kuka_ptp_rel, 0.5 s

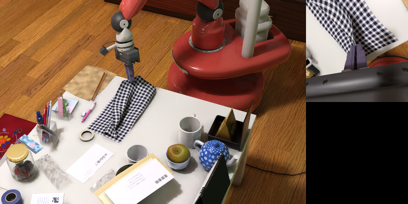R joints -12 22 6 111 24 44 -11, 494 211 80, 0 33 -94, 22 -92 -32, 2. Torso joints 94. Camera 847 1452 1188, -24 -68 -69, -93 36 -2

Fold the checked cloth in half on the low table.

PTP_REL {A1 11.61, A2 5.29, A3 4.08, A4 4.54, A5 15.74, A6 -4.09, A7 -11.82}
GRIP(0.0)
